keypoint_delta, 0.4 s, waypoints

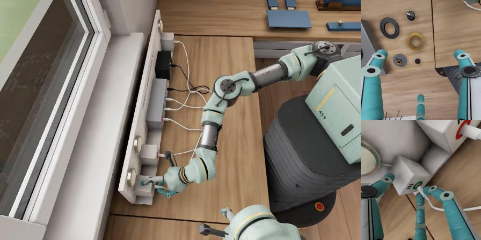R -119 916 255, -67 75 -2, 74 67 2, 47, tips 0 -68 147, 9 8 147, -12 6 148. L 115 700 45, 0 100 0, -29 0 96, 142, tips 0 82 147, 71 -41 147, -71 -41 147. Base. Camera 1690, -4 86 51, 100 4 0

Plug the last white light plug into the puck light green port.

R492501502510508502487489501i490496495m510498496 L500500500499500500499500500 B500499500
